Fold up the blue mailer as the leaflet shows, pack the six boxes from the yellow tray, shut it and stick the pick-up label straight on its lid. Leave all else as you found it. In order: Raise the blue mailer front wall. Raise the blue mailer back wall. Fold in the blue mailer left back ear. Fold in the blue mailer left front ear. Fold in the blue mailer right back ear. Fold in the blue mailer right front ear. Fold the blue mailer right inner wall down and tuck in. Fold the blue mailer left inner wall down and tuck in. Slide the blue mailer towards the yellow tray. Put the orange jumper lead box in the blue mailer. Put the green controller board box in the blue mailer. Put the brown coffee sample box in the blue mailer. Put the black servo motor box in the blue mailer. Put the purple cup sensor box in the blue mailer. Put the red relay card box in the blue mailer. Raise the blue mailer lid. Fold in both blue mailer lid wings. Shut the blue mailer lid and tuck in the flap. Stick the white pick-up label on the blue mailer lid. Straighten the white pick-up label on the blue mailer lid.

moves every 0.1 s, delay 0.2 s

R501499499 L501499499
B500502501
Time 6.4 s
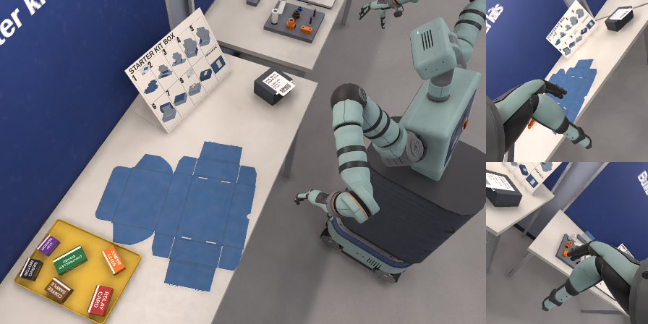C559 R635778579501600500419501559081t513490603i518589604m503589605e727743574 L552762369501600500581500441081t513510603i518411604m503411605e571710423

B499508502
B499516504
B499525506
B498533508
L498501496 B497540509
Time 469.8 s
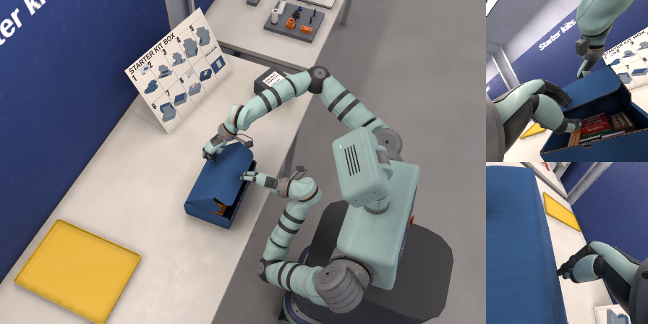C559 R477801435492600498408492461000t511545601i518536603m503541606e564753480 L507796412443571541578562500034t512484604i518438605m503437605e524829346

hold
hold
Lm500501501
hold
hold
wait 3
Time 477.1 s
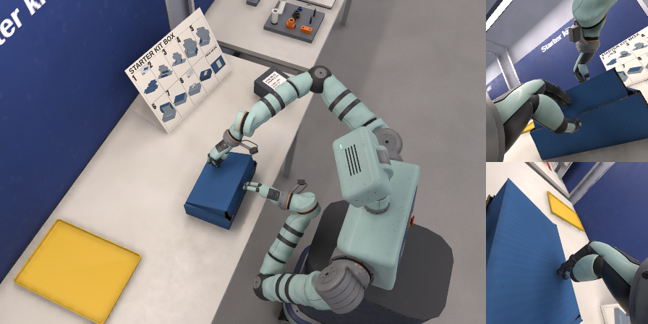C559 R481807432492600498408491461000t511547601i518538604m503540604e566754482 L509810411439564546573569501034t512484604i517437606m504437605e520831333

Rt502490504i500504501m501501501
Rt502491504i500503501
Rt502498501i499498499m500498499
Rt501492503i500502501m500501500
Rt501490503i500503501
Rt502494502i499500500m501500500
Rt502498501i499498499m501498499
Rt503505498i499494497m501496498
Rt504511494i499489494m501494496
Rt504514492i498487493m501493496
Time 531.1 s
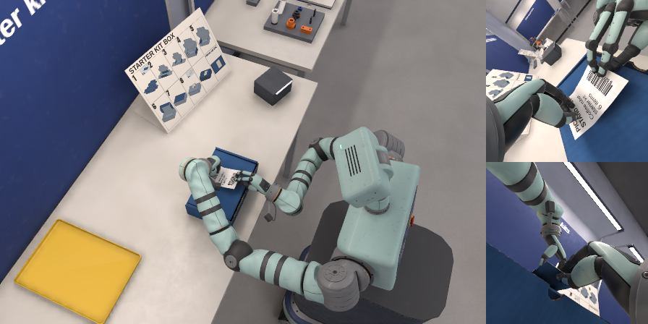C559 R497809417415536538474407527000t513531604i517539604m503542604e577827460 L477812426501600502459503409007t512470604i517450605m504451605e497795346

hold
Rt500505499i500496499m500499500 Lt501501501i501500500
Rt500502500i500499500
Rt500499500i500501500m500501500
Rt500499500i500502501
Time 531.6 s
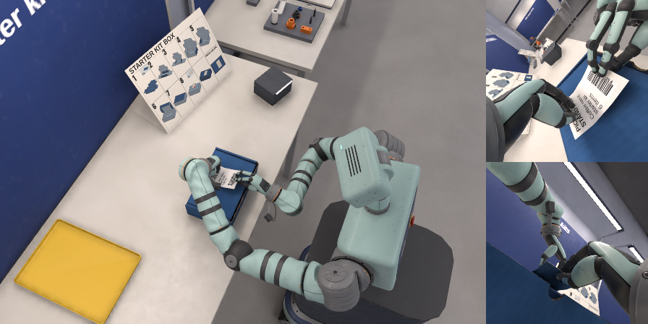C559 R497809417415536538473407527000t513531604i517540605m503543605e577827460 L477812426501600502459503409007t513470604i518450605m504451605e497795347

Rt500498500i500505501m500503500 Lt501502501
Rt500498500i500506501m500503500
Rt500494500i500509500m500508500
Rt501493500i500512501m500508501
Rt501493500i501511501
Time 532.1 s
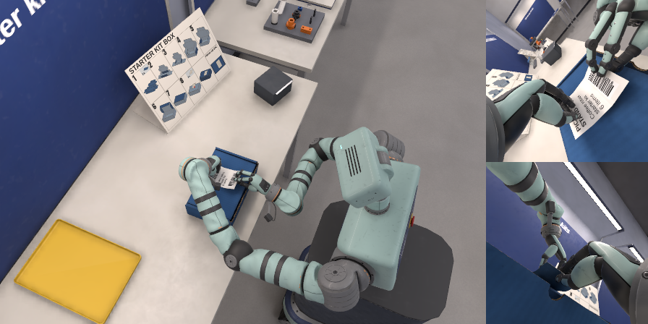C559 R497809417415536538473407527002t512528605i517541605m503545605e577827460 L477811426501600502459503409007t513470605i518450605m504451605e497795347

Rt501494500i501507500 Lt501503501
hold
hold
Lt501503500
Rt502500500
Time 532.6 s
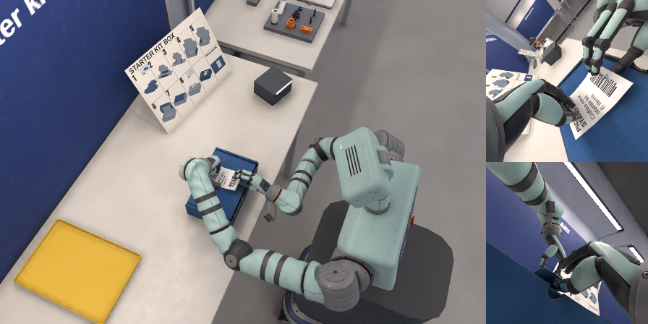C559 R497809417415536538473407527020t512520604i518553605m503552605e577827460 L477811426501600502459502409007t513470605i518450605m504451605e497795347

Rt502501500
Rt502502500
R502498499 Li499500500
R503497498t501502500
R505497498 Lt500503501
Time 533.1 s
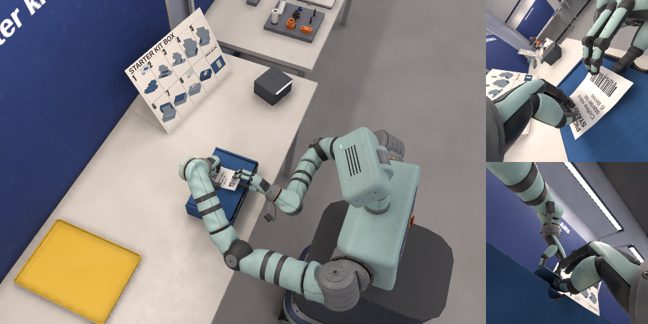C559 R497809417415536538473407527020t513520604i518553605m503552605e577827460 L477812426501600502459502409008t513471604i518451605m504451605e497795347

R507497497t501502500
R507497497
R507498497t500503499
R507498497t499503499 Lt497503502
R506498497
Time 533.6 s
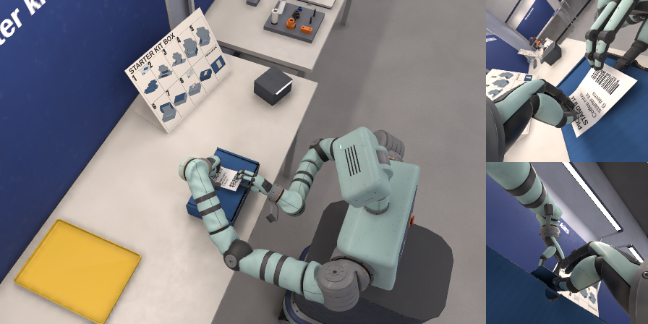C559 R499809416415536538473407527019t514521605i518553605m503552605e578828459 L477812426502600502459503409008t515471604i517451605m504451605e497795347

R503499499t499501500 Lt496504501
Rt499502501e498497503
Lt496504501
Lt495504501
hold
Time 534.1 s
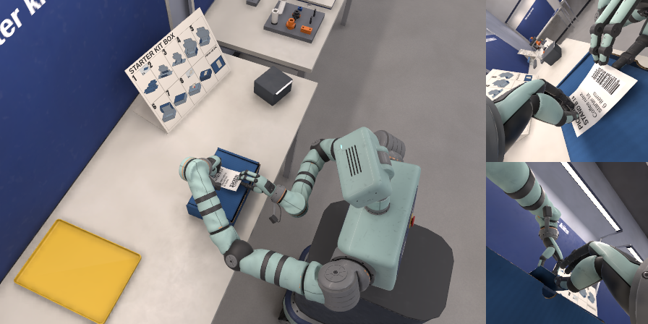C559 R501809416415535538474407527016t513525605i518553605m503552605e578828459 L477811426502600502459503409007t515470605i517451605m504451605e498795347

hold
R499499500 Lt494505500
hold
hold
hold
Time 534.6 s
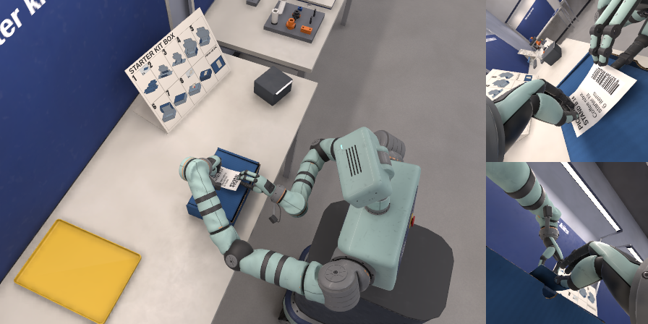C559 R501809416415536538474407527015t513526605i518553605m503552605e578828459 L477811426502600502459503409007t514470605i517451605m504451605e498795347

Lt493505500
hold
L499503499500499500500
R500499501 L499503499500498500500
R500499502 L499503499500498500500t498500500i500502499
R501499502 L499503498500497500500t500495499i500505499m500502500
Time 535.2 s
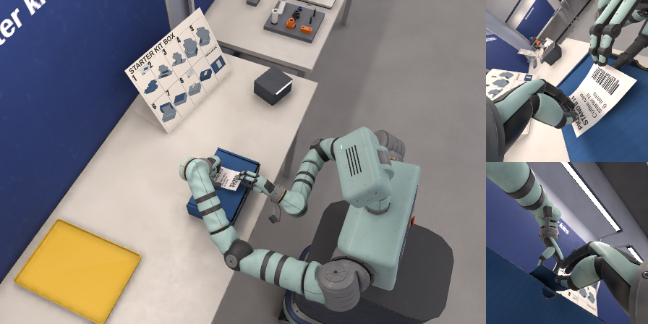C559 R501809416415536538474407527015t513526605i518553605m503552605e578828459 L477812426502600502460502408008t513471604i517451605m504451605e497795347

Lt501491498i500507498m500503499
R500498501 L500503499501498500500t501491497i500506498
Lt501493498i500503499
Lt500498500i500499500
Lt500501501i500498501m500499501
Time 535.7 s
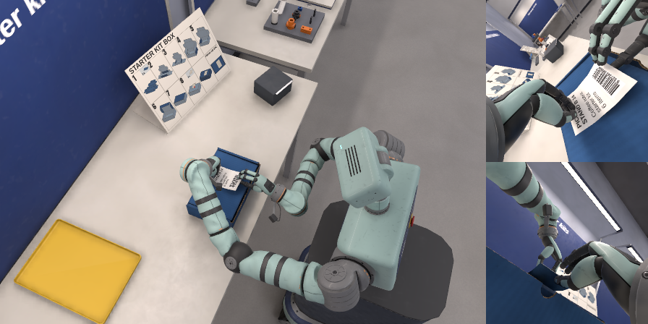C559 R501808416415536538473407527015t513526605i518553605m503552605e578828460 L477812426502600503464503407000t513466603i517456604m504453604e497796345

Lt500502501i500497501
Lt500503501m500498501
L501501500t500504501i500497501
L501498500
L500494500500501500500t500505502i500497501
L500491500500502500500
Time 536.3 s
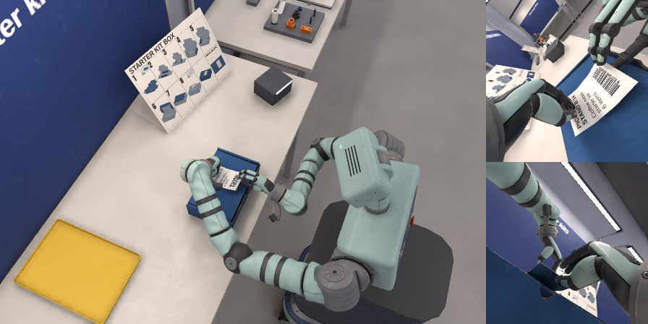C559 R501808417415536538473407527015t513526605i518553605m503552605e578828460 L477812426502600503464503407000t513466603i517454604m504453604e497796345

L501490499500503500500t500503501i500498500m500499500
L502489499500504501500
L502491500500503501500
hold
hold
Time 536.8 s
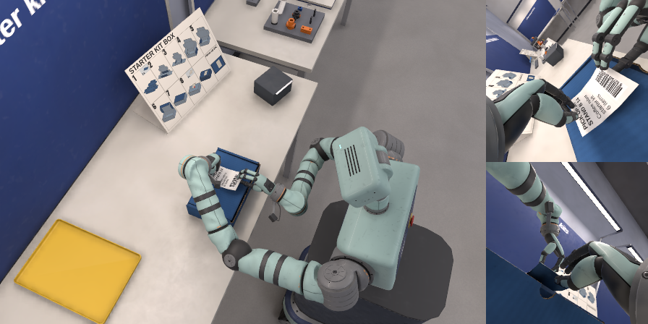C559 R501808417415536538474407527015t513526605i518553605m503552605e578828460 L477808426501600503460503409007t513471605i517451605m504451605e497793346

hold
L501503499
L501507500
R502499499 L500508500
L500507499
R502499499 L501505499
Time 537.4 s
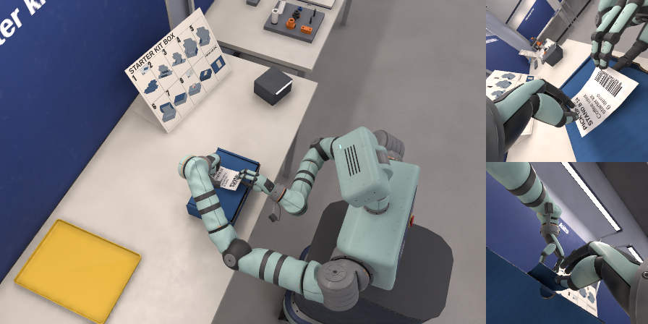C559 R501808417415536538473407527015t513526605i518553605m503552605e578828460 L477809426501600502459503409008t513471605i517451605m504451605e497794347

R503499498 L501503500
R504499498 L501503500
R504499498
R504500498 L500503500
R505500498
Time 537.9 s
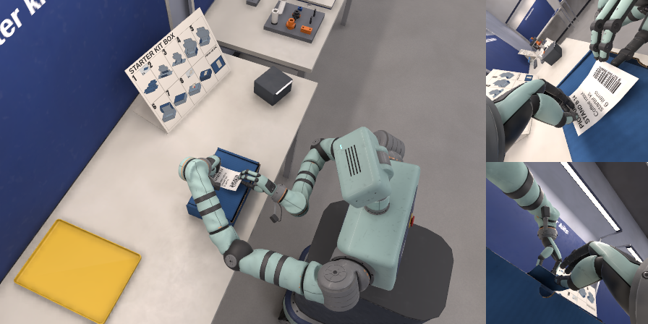C559 R502808416415535538474407527015t513526605i518553605m503552605e579828460 L477811426501600503459503409008t513471604i517451605m504451605e497795347

R506498498 Lt499500500
R505497498
Lt499501500
hold
R501499500
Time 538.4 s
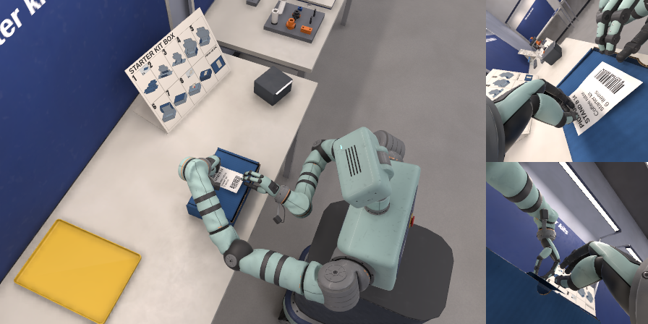C559 R504808415415536538473407527015t513526605i518553605m503552605e580829459 L476811426501600502459503409007t513471604i517451605m504451605e497795347

Lt499501501
hold
L501503499
R500498502500500499500
R501497505499500496500 Lt499501500
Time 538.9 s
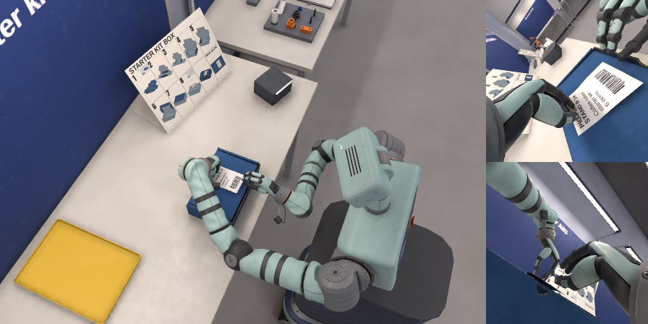C559 R505808415415536538473407527015t513526605i518553605m503552605e580829459 L476811426501600502459503409008t513471604i517451605m504451605e497795347

R502495509499500494500
R502494512499500492500
R502493514498500490500e502496509 Lt499502501
R503492515498500490500
R502493515498500489500
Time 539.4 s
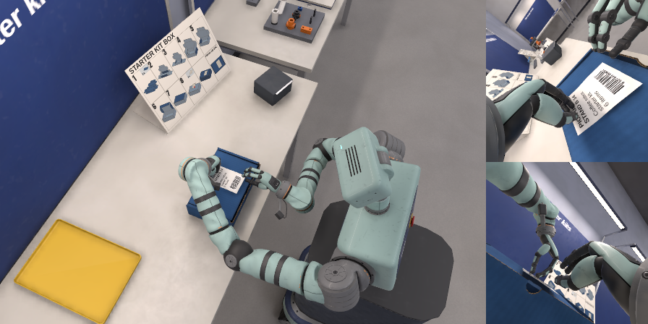C559 R505807418418544538465411528015t513526605i518553605m503552605e581829461 L477811426501600502459503409007t513470604i517451605m504451605e497795347

R498495515497499489500
R495497514497498490500
R493498513497498490500
R491498513497498490500e497491509 Lt499503500
R490499513497497490500
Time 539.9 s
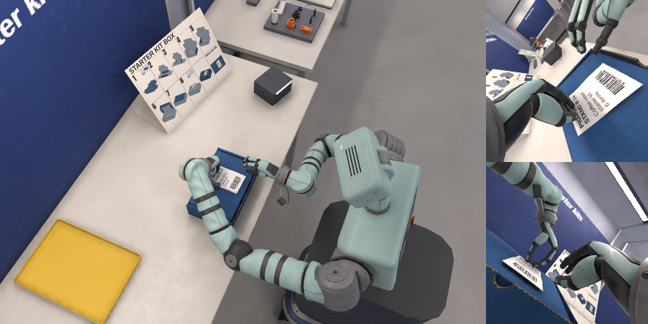C559 R505805426428561533447421532015t513526605i518553605m503553605e583827465 L477811426501600502459503409007t513470605i517451605m504451605e497795347

R490500514497497490500
R490499514498497490500
R490499514498497489500
R490500514497497489500
R491502512497497491500
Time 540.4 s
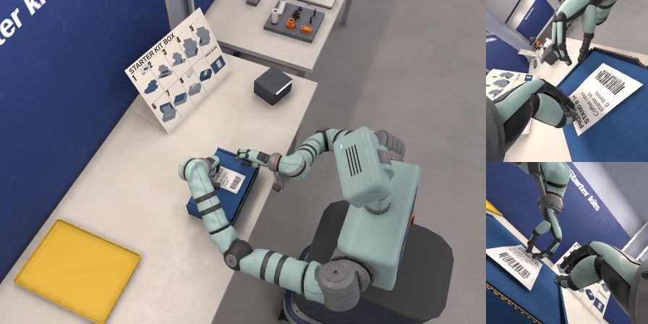C559 R501805434440576526431435532015t513526605i518553605m503553605e581822469 L477812426501600502459503409008t513471604i517451605m504451605e497795347

R494504509498498494500
R497506506499499496500e501495507
R499507502
R499506500 Lt499503501
R500505500
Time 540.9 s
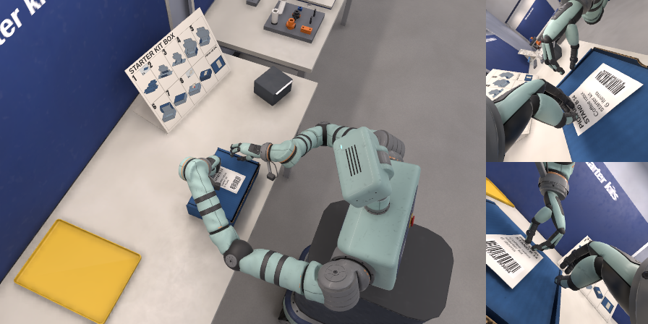C559 R497808440451585520421447532015t513526605i518553605m503553605e580819473 L477812426501600502459503409008t513471604i517451605m504451605e497795347

R501504500
R501503499
R500503499
R500503499t500499500 Lt499502501
hold
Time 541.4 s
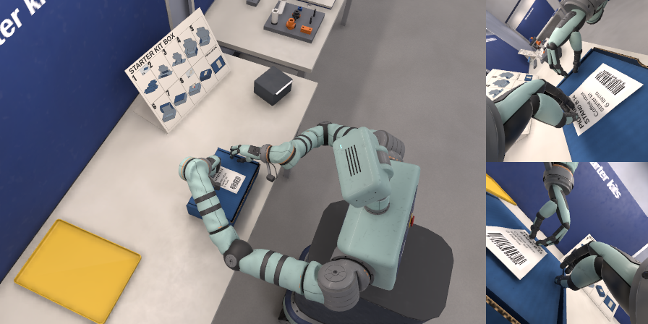C559 R497811440452585520421448532014t513526605i518553605m503553605e582820473 L477811426501600502459503409008t513471604i517451605m504451605e497795347

R499502500t500497500
Rt501496500 Lt500503501
Rt501495500
hold
Rt501494501 Lt500503501
L501503499
Rt500494502 L503503498
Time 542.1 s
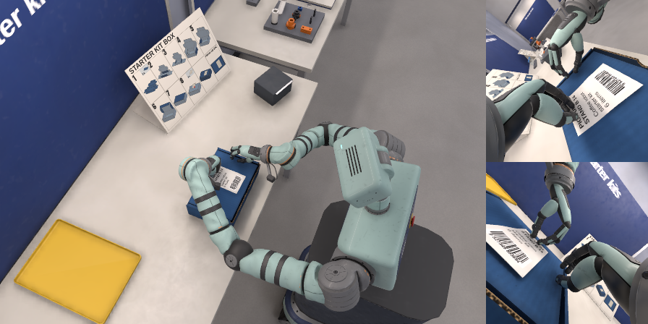C559 R497812440452585520421448532012t513528603i518553605m503553605e582820473 L477811426501600502459503409008t512471605i517451605m504451605e497795347

Rt500493502 L506504497
L507504496t502503501
Rt500493502 L509503496500500499500t505503501
Rt500492503 L510503495t507503501
L510504495t507503501
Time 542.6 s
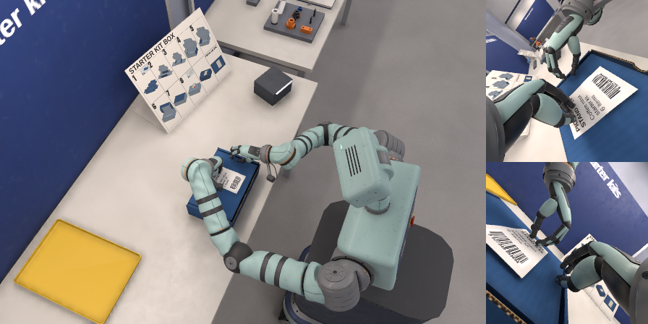C559 R497812440452585520421448532013t513527603i518553605m503553605e582820473 L479811425501600502459503409008t508471604i517451605m504451605e497796345

Rt500491502 L510504495t508503501
L510504495
L509504495t508502501
Rt501490502 L509504495
L510504495t508503501
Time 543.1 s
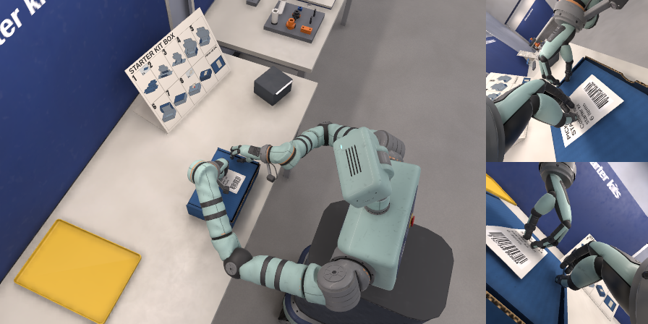C559 R497811440451585520421448532013t513527604i518553605m503553605e582820473 L484812423501600502459503409008t510471604i517451605m504451605e497799342

Rt501489502 L511504495t508503501
L510504495
Rt500488501 L510504494
L510504494
L510503495e504509497
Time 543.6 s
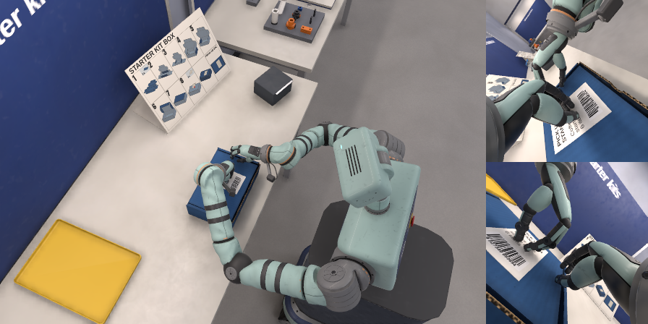C559 R497811440451585520421448532013t513527605i518553605m503553605e582820473 L489812421501600502459503409007t515471605i517451605m504451605e497801339

Rt500488502 L511503496t503504501
L512503496t502504501
Rt500488502 L510503495
Rt500487502 L508503495t501504500
L507503496t501504500
